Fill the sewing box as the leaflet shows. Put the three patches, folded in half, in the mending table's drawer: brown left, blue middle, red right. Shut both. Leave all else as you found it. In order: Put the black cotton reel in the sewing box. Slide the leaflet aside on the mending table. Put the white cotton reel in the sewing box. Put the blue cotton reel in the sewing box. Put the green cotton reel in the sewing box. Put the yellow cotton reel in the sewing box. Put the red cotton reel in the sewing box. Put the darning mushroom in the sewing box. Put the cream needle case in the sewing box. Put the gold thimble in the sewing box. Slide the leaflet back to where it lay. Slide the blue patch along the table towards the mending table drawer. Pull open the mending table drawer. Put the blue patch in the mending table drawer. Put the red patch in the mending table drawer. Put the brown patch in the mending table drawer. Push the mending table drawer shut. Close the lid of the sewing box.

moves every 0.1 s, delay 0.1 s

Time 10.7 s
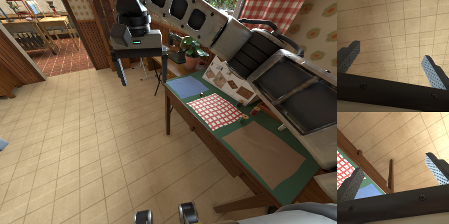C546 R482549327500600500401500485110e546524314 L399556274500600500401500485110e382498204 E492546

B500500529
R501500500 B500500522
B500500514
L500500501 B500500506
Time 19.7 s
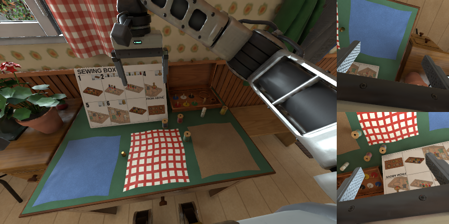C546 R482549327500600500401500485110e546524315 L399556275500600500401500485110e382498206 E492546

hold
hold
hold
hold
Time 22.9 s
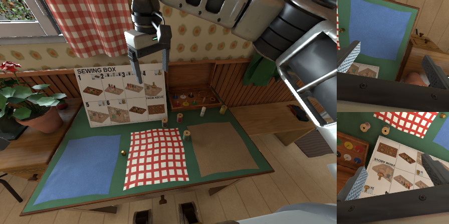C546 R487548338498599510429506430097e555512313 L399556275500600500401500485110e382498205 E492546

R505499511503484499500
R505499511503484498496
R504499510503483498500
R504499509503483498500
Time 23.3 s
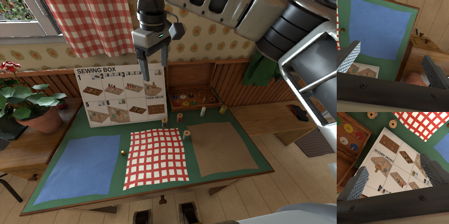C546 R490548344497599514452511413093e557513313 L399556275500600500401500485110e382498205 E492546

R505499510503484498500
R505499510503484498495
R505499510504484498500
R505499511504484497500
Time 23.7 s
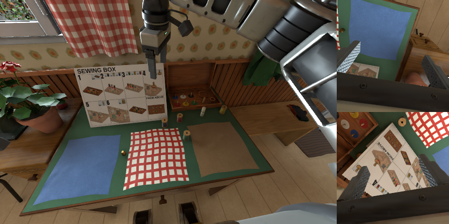C546 R491547348496598517473516405088e558513313 L399556275500600500401500485110e382498205 E492546

R504499510503484497500
R503499510503483497496
R504499511504483497500
R505500511504484497500
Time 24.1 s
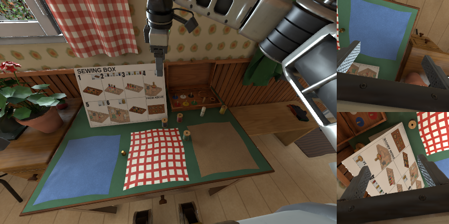C546 R493547353495597522502522403084e560514313 L399556275500600500401500485110e382498205 E492546

R505500511504485497500e505497499
R504500512504484497496
R503500513505484497500
R501500514506485497500
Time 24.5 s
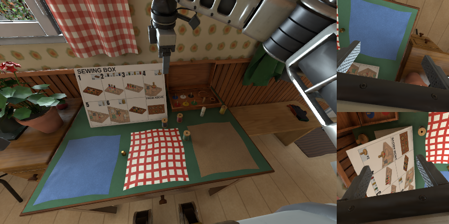C546 R495547358493596527527527408080e561513313 L399556275500600500401500485110e382498205 E492546

R501500515507485496500
R501499515507485496497
R501499514507485496507
R501499515507485496500
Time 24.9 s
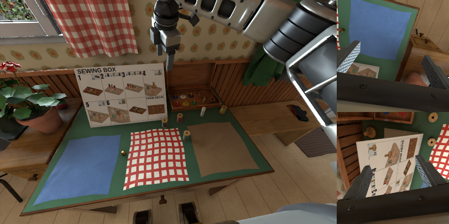C546 R496547364492594534546533418077e561514313 L399556275500600500401500485110e382498205 E492546

R501500515507485496500
R502500515507486496497
R502501514507486495500
R502501514507486494500
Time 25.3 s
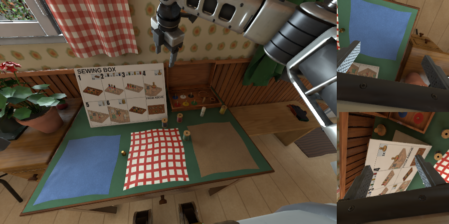C546 R496547371489590542567538437074e563515313 L399556275500600500401500485110e382498205 E492546

R501500515507486494500
R501499515508486495496
R501499514508486494500
R502499515508486494500
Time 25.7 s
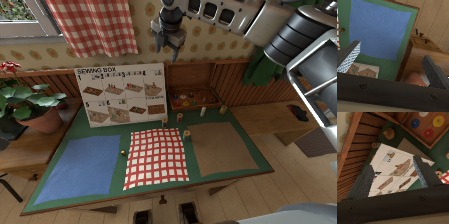C546 R497547378487586550582537457070e564516313 L399556275500600500401500485110e382498205 E492546

R501500515508486494500
R502500515508487493497e502498499
R501500515508488493507
R501498514508487493500
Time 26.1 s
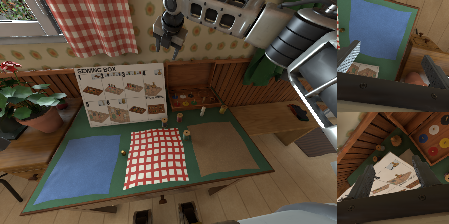C546 R497547384485582556592533477067e564516313 L399556275500600500401500485110e382498205 E492546

R501500514507487492500
R502500515508488492496
R501500514508488492500
R501499513508488492500
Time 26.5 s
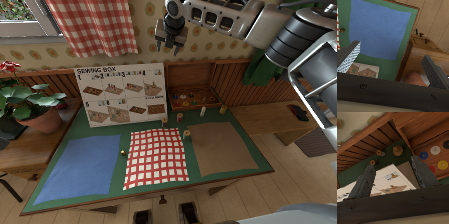C546 R498546390482577562597523499063e564516313 L399556275500600500401500485110e382497205 E492546

R501499514509488492500
R501500514509489492497
R501500513507490492500
R500500511506491493500
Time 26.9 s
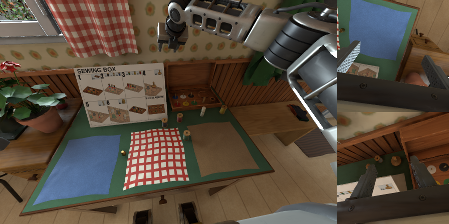C546 R498546396480571568598510519060e564517313 L399556275500600500401500485110e382497205 E492546

R500500507505494495500
R501500504503497497500
R501499502
hold
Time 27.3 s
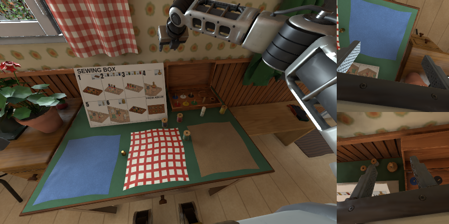C546 R498546400479567571596500529060e564518313 L399556275500600500401500485110e382497205 E492546

hold
R501500498 L500500500500501500500
R502500496 L500500499501503500500
R505500492499501500500 L502500497502507500500
R507500488499502500500 L503500496503511500500
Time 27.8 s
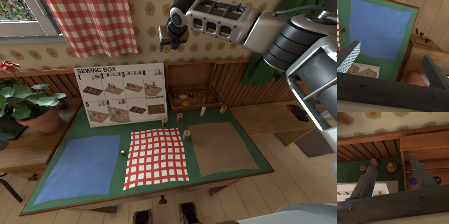C546 R499546399479567571596500529060e565518313 L399556275500600501401500487110e382498204 E492546

R508501485499503500500 L503500495503515500500
R509502484499503500500 L504501495503516500500
R510501484499503500500 L504501495503517500500
R511501483498502500500 L504500494504517500500
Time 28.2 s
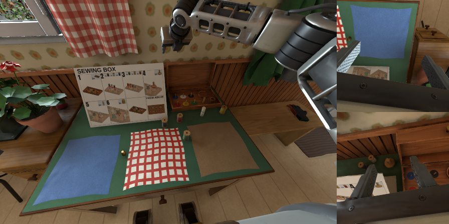C546 R502546393482568571597500525060e571517312 L401556273501600505400500508110e382501200 E492546

R511501483498502499500e514494495 L504500494504517499500
R510501483499503499500 L505501494503517499500
R509501483498503500500 L504501494503516499500
R508501484498503500500 L504500494503516499500
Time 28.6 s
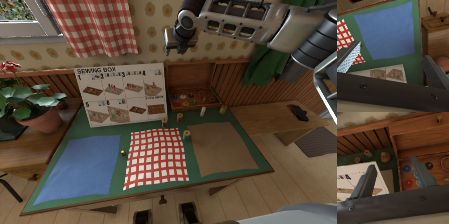C546 R507547385485570570598500521060e577516310 L403557270504599510406500534110e382504195 E492546

R510500484499503500500 L505500494503517498500
R510501483499503499500 L505501494503517498500
R510501483498503499500 L504501493503517498500
R510502483498503500500 L504501493502517498500
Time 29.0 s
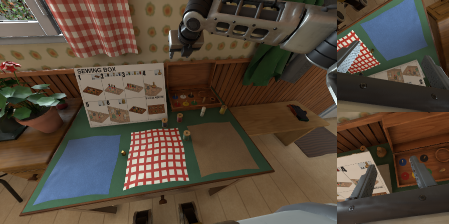C546 R512547377489571569599500516060e583515308 L405557267510599514420500559110e384507188 E492546

R510502483498502500500 L505500493502517498500
R510501483498502500500 L505500493502517497500
R510501483499503500500 L505500493502516497500
R509501484499503500500 L505500494502516497500
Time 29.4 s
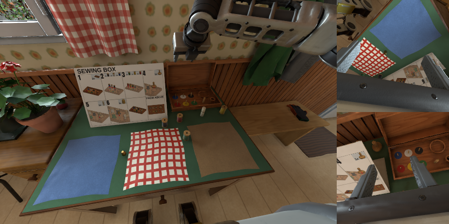C546 R516547370491573568599500513060e587515306 L407557264516598514435500576110e385509186 E492546

R510501484498503499500 L505500494502517497500
R510501483498503499500 L505500494502517497500
R510502482498503500500 L505501493501517497500
R510502482498503500500e510496493 L505501492501517497500
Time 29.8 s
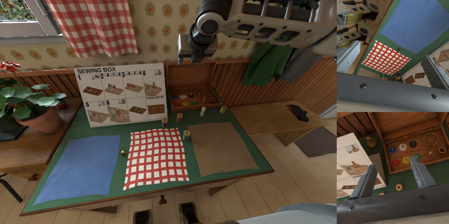C546 R520548363494574567600500509060e591514304 L409557262524596512457500590110e385512184 E492546

R510502483499503500500 L505500493501516497500
R510501484499503500500 L505500493501516496500
R509501484498502500500 L505501493500517496500
R509501483498502500500 L505501493500517497500
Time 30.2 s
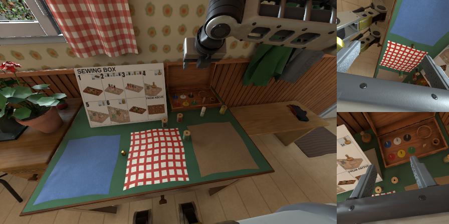C546 R525549355497575566600500504060e596514301 L411557258531595506481500598110e385515184 E492546

R509501485499503500500 L504500493500515497500
R508501487499503499500 L503500493500513497500
R505501491 L502500495500509498500
R503500496 L502500497500505499500
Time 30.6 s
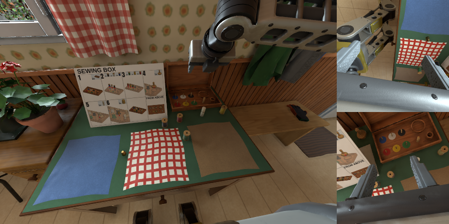C546 R528549349500576565600500500060e599514298 L413558255537593498504500600110e383516185 E492546

R502500498
hold
L500500500500500500500
hold
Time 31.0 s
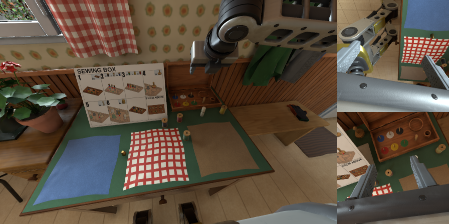C546 R530549347500577564600500500060e600514298 L414558254537593497509500600110e383517185 E492546

hold
R499503500e500502500 L499503500e500503501
R499509500e500507500 L499509500e500509501
R500515500e500514500 L500515500e500515501
R500520500e500519500 L501520500e500518500
R500524500e501522500 L500524500e501519500
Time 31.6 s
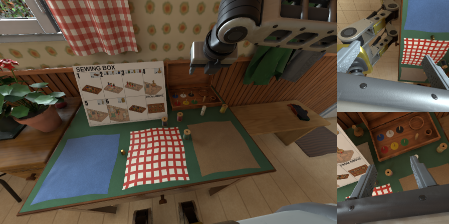C546 R529550347500577564600500500060e600513298 L414558254537593497509500600110e383517185 E492546

R500525500e501523500 L499525500e501520500
R501522501e500522500 L500522500e500521500
R500520501e500520500 L500520500e500521500
R500520500e500520500 L500520500e500521500
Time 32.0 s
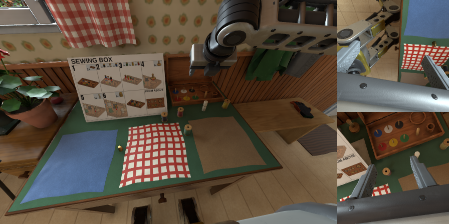C546 R529551348500577564600500500060e600514298 L414559254537593497509500600110e383516185 E492546

R500520500e500521500 L500520500e500520500
R500520500e500521500 L500520500e500520500
R500520500e500520500 L500521500e500521500
R500520500e500520500 L500520500e500521500
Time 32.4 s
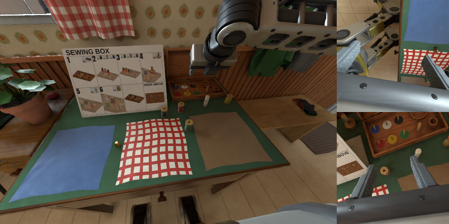C546 R529551348500577564600500500060e600515298 L414559254537593497509500600110e383518185 E492546

R500520500e500520500 L500519500e500520501
R500520500e500520500 L500520500e500520501
R500520500e500520500 L500520500e500520501
R500520500e500520500 L500520500e500520500
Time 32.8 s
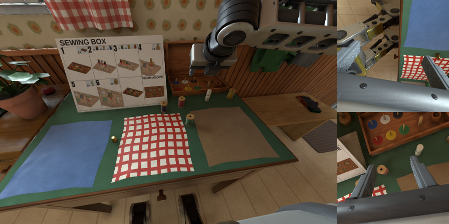C546 R529551348500577564600500500060e600514298 L414559254537593497509500600110e383517185 E492546

R500519500e500520500 L500519500e500520500
R500517500e500519500 L500517500e500520501
R500513500e500516499 L500513500e499520501
R500507500e500510499 L500507500e499513501
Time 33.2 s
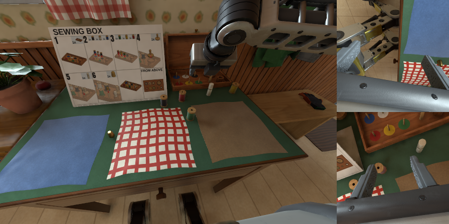C546 R529550348500577564600500500060e600514298 L414559255537593497509500600110e383517185 E492546

hold
hold
hold
hold
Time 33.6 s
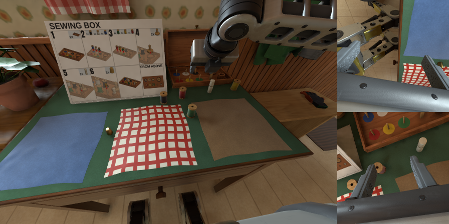C546 R529549348500577564600500500060e600513298 L414557255537593497509500600110e383517186 E492546

hold
R497501499
R492503498499499500503
R485505496498497500500
R479507494498495501495
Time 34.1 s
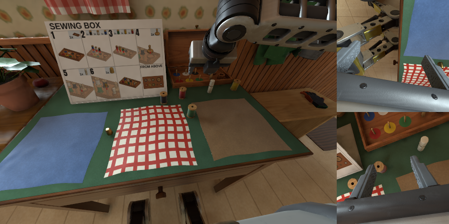C546 R528549347500577564600500501063e598513299 L414557255537593497509500600110e383517186 E492546

R474509493498494500500
R471509492498494500500
R470510491497494500500
R470510491497493500500
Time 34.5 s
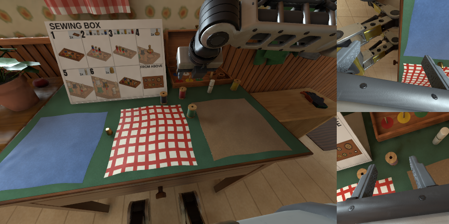C546 R515553344494579561599500510058e589513304 L414557255537593497509500600110e383517186 E492546

R471510492498493500500
R472511494498494500503
R475514497498495500500e480503509
R479517501499496500495e483503507
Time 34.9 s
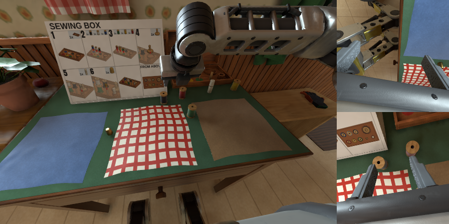C546 R504557341489581557598500519061e582514308 L414557255537593497509500600110e383517186 E492546

R484518504
R488517506
R492512505
R496507503
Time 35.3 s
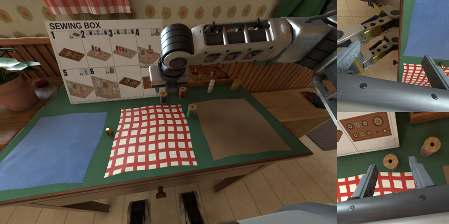C546 R497565342487582556598500522056e576516311 L414557254537593497509500600110e383517186 E492546

R498503502
hold
hold
hold
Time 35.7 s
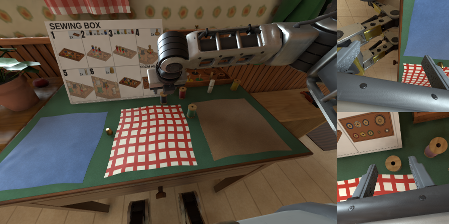C546 R495567343487582556598500522056e574518311 L414557255537593497509500600110e383517186 E492546

R500502500
R500504501500500500503
R500508503
R499511504500500500494
R499513504
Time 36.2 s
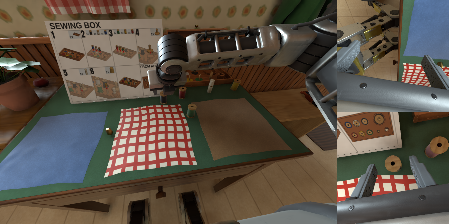C546 R495569343487582556598500522059e574519311 L414557255537593497509500600110e383517186 E492546

R499514504500500500492
R499513504
R499512503
R500508502
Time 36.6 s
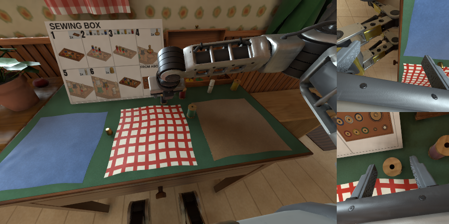C546 R495575345487582556598500522059e573522312 L414557255537593497509500600110e383517186 E492546

R500505501500500500493
hold
hold
hold
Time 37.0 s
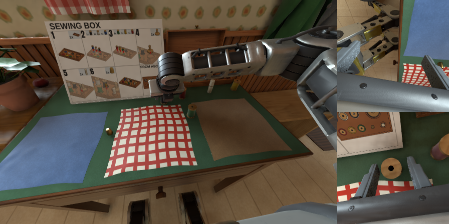C546 R495577346487582556598500522050e573523312 L414557255537593497509500600110e383517186 E492546

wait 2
R500500500500500500496
hold
R500500500500500500496
hold
R500500500500500500496
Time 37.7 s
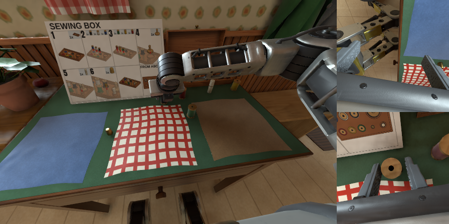C546 R495577346487582556598500522043e573523312 L414557255537593497509500600110e383517186 E492546

hold
R500500500500500500496
hold
R500500500500500500496
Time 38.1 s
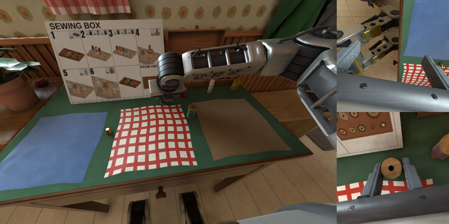C546 R495577346487582556598500522035e573523312 L414557255537593497509500600110e383517186 E492546

hold
R500500500500500500496
hold
R500500500500500500496
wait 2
R499496501
R499490501
